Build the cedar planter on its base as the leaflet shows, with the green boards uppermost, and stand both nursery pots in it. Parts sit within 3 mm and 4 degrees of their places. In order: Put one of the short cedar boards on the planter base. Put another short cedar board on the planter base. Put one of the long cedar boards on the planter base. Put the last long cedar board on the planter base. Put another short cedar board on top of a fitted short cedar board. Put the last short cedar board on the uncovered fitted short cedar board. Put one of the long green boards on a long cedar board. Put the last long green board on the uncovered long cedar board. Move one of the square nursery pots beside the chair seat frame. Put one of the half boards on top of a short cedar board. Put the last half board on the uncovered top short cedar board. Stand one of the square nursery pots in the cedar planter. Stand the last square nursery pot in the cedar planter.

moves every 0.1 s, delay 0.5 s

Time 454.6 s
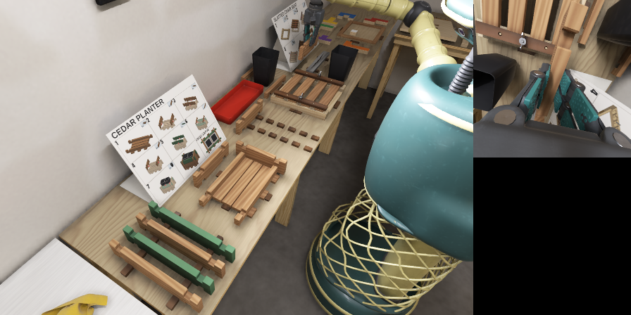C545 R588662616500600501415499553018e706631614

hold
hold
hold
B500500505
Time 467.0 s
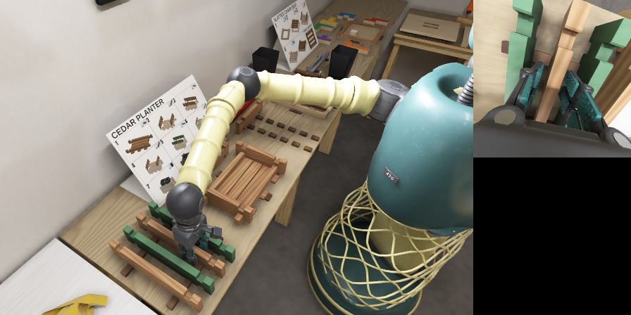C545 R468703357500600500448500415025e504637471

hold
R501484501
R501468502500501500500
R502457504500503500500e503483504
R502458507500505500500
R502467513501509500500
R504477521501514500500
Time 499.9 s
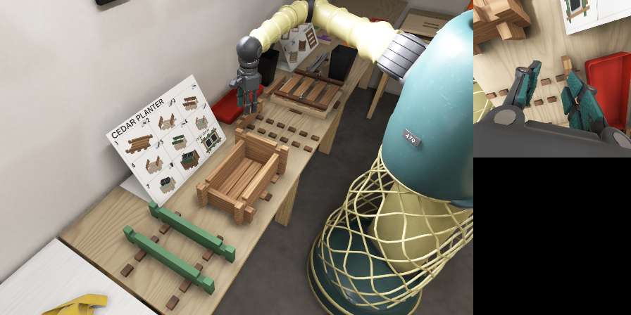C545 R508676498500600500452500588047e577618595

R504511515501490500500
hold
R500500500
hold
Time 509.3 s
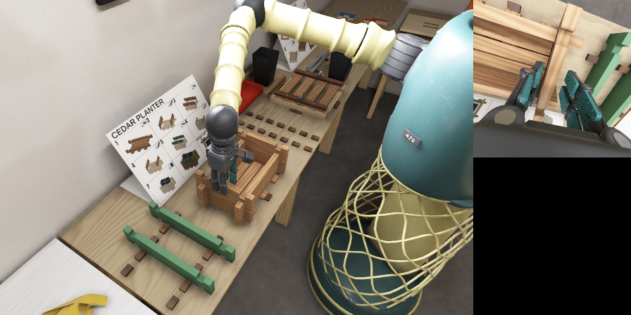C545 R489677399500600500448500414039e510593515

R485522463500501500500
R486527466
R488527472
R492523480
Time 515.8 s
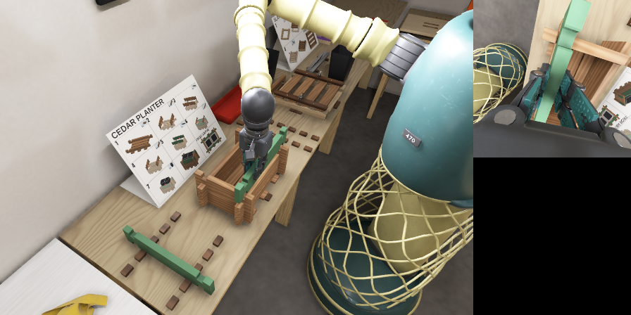C545 R512670405501600500414500552019e515580521

R500506499
R500506499
R501505499
R501504500
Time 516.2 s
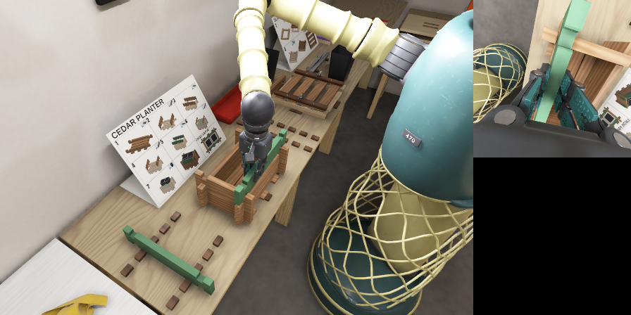C545 R512672405501600500414500552019e515581521

R500503500
R500502500
hold
hold
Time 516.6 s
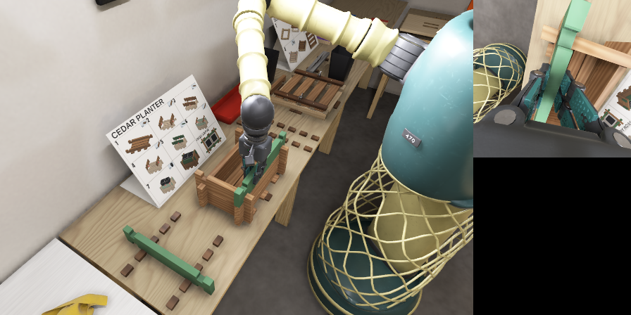C545 R511675405501600500414500552019e514582520

R500500500
hold
hold
hold
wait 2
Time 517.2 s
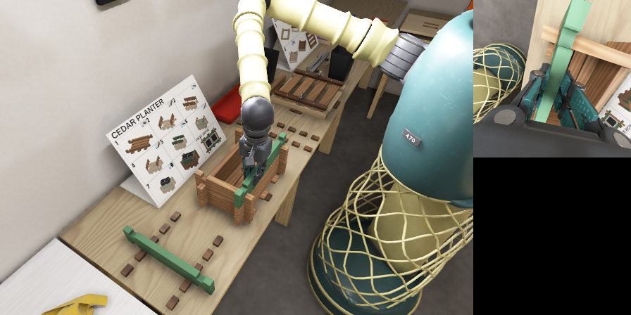C545 R512676405501600500414500552019e514582520

R500499500
hold
R501500499500500500520
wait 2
R500500500
R500499500
R500488500
R500476500500499501507
R497472496500497501500
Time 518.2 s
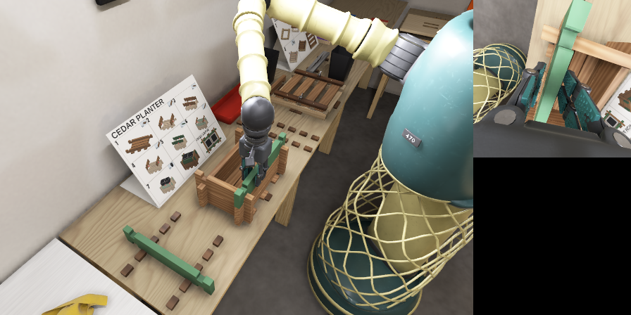C545 R512676405501600500414500552039e514582520

R493476490500493500500
R485485480501487499500
R478494471501481500500
R473499466500476500500e488507467
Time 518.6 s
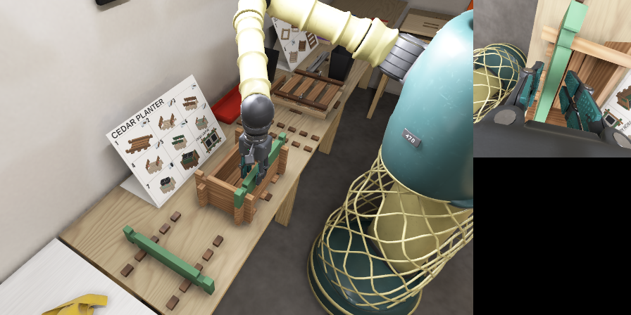C545 R511671405500600500414500551039e515580521

R471499465500474500500e488510467
R469501465500473500500
R468502464499473501500
R468505464499473501500
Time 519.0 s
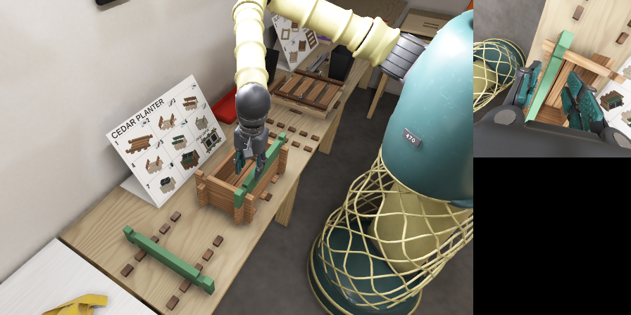C545 R505663397500600501406500534046e514577513

R469508465500473501500
R470515464499473501500
R470522462499473501500
R470525463500473501500
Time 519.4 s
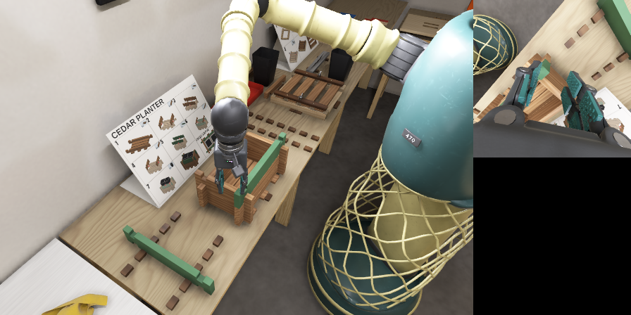C545 R491664382501600501400501494046e509581498

R471526465500474501500
R471526466499474501500
R471525466499475501500
R477525471499480501500
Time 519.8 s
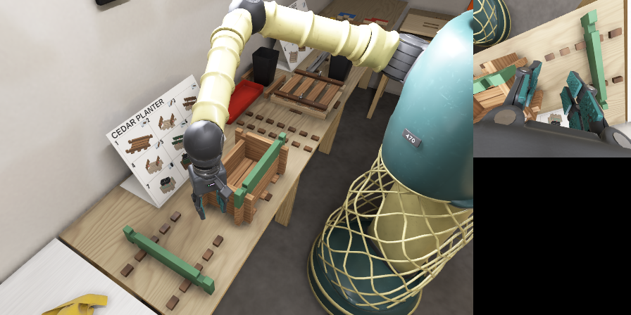C545 R478670366501600501411501454046e505588480

R485524479499485501500
R492515489499491502500
R497506497
hold
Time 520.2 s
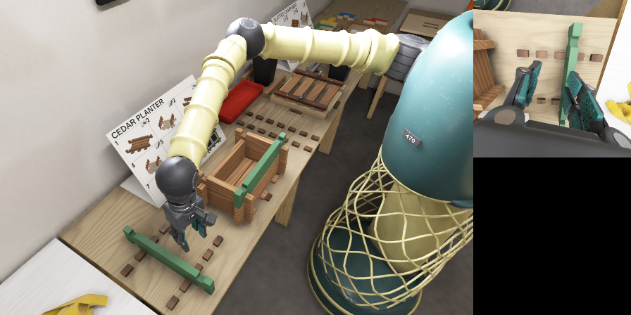C545 R466680352501600501433502426046e504597466

hold
R501510500500500500493
R501521500
R501527501
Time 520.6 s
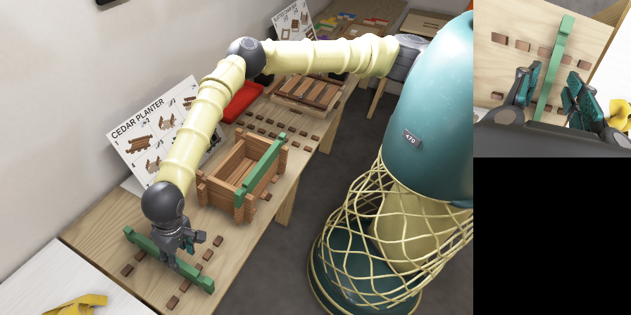C545 R461688345501600500448501415046e505605453

R500527501
R500523501
R501517500
R501510500
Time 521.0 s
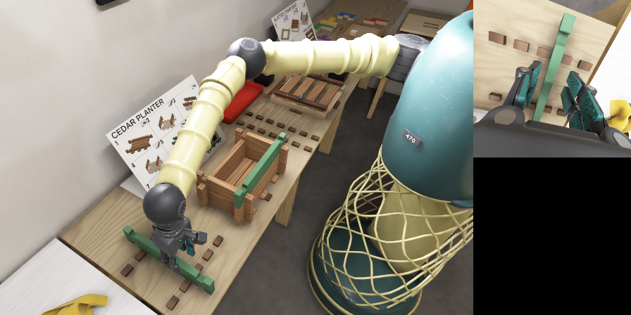C545 R461692345500600500448500415039e505607453

hold
hold
R500499500500500500461
hold
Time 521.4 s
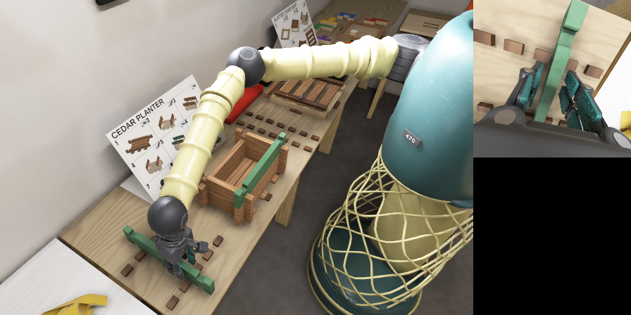C545 R461702345500600500448500415039e505612452

hold
R501500500
hold
hold
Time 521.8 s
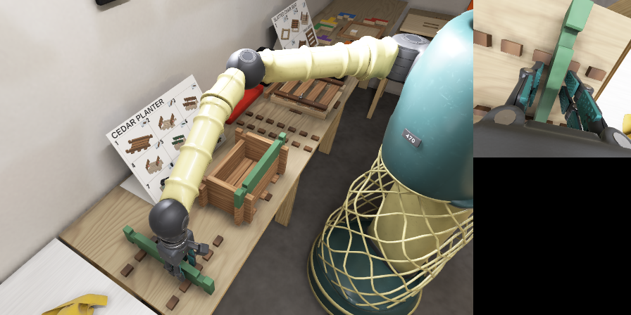C545 R461703345500600500448500415039e505613452

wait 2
R502485501500501500500
R503470503500503500500
R504461512500508500500
R507462522501512500500
R508463531501516500500e498476536
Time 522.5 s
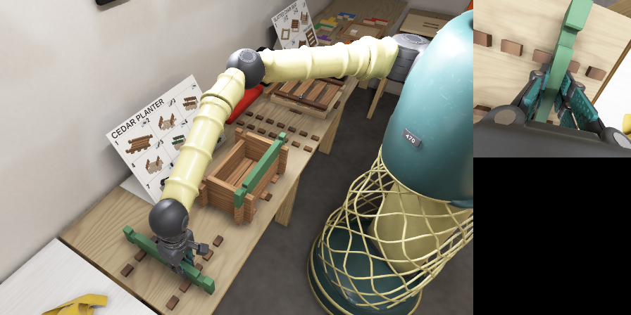C545 R461703345500600500448500415019e505613452

R510465536500520500500
R509465539500522500500
R509464539501521499500
R510464539501521499500
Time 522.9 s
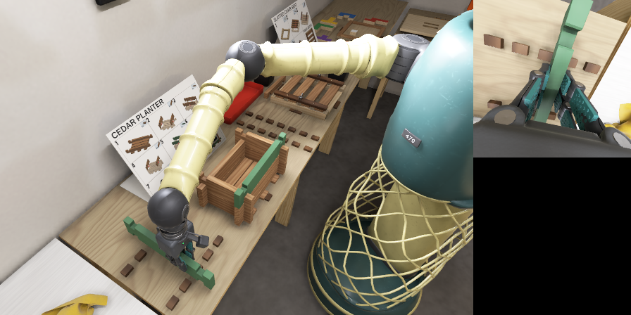C545 R462691349500600500441500419019e504604460

R511466539501522500500
R511473541500524500500
R510482543500525499500
R509490545501526499500
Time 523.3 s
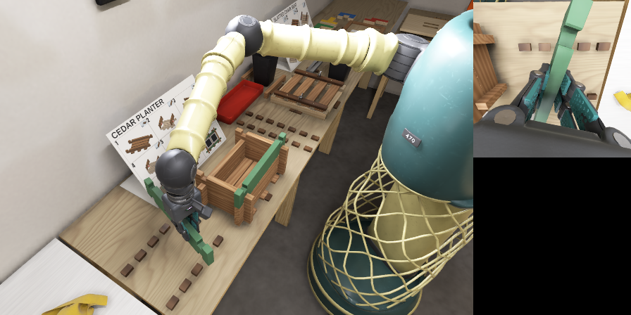C545 R466678363499600499422499438019e504596474

R509494545501526499500
R511496545501526499500e512497543
R513495545501527499500e513499542
R514495545501527500500
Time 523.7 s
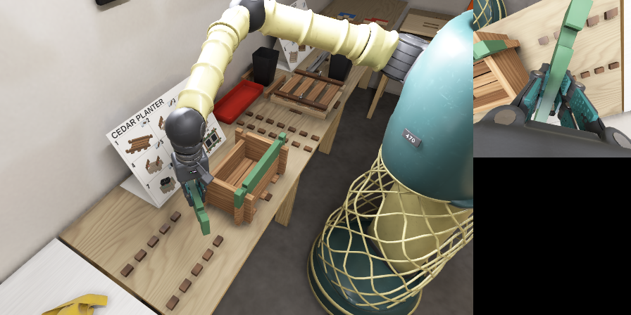C545 R470664380499600499405499467019e507586493

R514496544501525500500
R512500537501521499500
R508506529501516499500
R504515518501510500500
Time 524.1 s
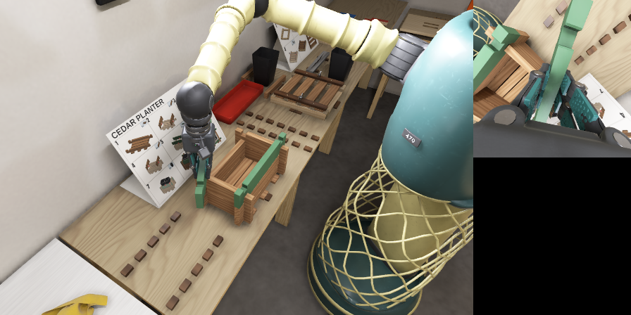C545 R475660402500600500401500512019e513582518

R502520509501505500500
R502514504
R501504501500501500500
hold
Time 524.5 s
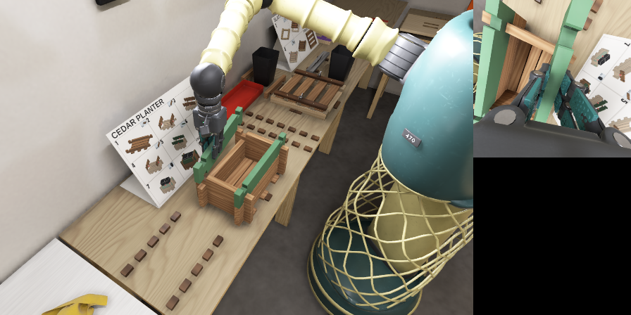C545 R480659418500600499410500543019e519582531

hold
hold
hold
hold
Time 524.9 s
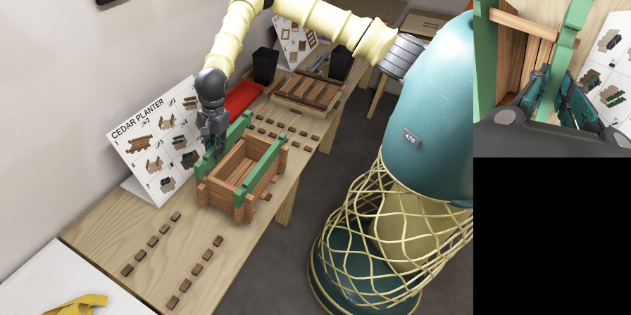C545 R482666424500600500414500551019e520584535

R501499499
hold
hold
R500499499
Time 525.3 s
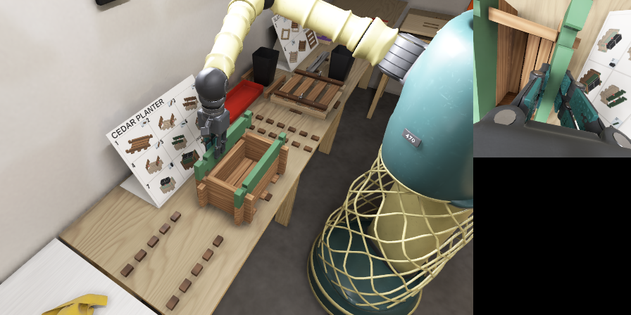C545 R482666424500600500415500552019e521584535

hold
R501500499
R501503499
R501505500
R501505500
R501505500
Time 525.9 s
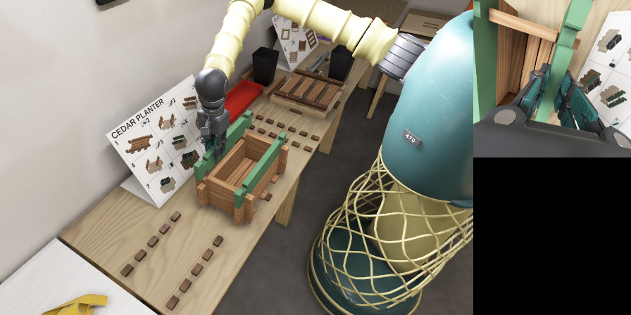C545 R482666424500600500414500552019e520584535

R500505499
R500505499
R501505499
R501505500
